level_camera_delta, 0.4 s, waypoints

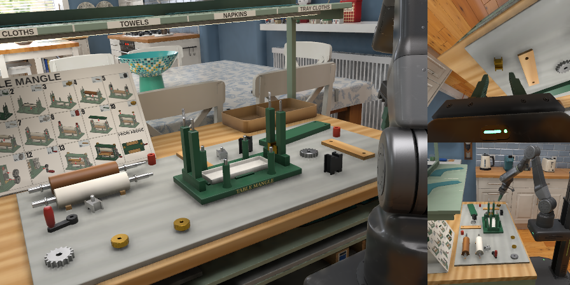R 443 314 977, -3 95 32, -100 0 -10, 46. Base. Camera 1184, -2 32 95, 100 7 0

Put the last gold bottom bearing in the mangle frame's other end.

R499515497500501500503 B500500500
